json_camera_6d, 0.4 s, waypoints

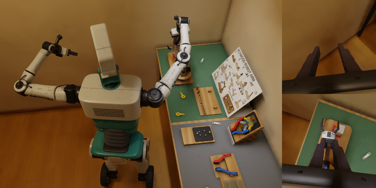R 269 -398 1821, -5 31 95, 96 -24 13, 20. L -506 -302 1764, 32 -1 95, 90 30 -31, 50. Base. Camera 1407, -5 -63 -77
{"right": {"position": [0.269, -0.398, 1.821], "rotation": [-0.267, -0.920, 0.287, 0.962, -0.238, 0.131], "gripper": 0.020}, "left": {"position": [-0.506, -0.302, 1.764], "rotation": [0.281, -0.954, -0.107, 0.903, 0.301, -0.307], "gripper": 0.050}, "base": [0.000, 0.000, 0.000]}

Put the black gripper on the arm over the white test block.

{"right": {"position": [0.297, -0.403, 1.823], "rotation": [-0.102, -0.950, 0.295, 0.995, -0.103, 0.013], "gripper": 0.000}, "left": {"position": [-0.506, -0.302, 1.764], "rotation": [0.282, -0.954, -0.105, 0.903, 0.301, -0.307], "gripper": 0.050}, "base": [0.000, 0.000, 0.000]}
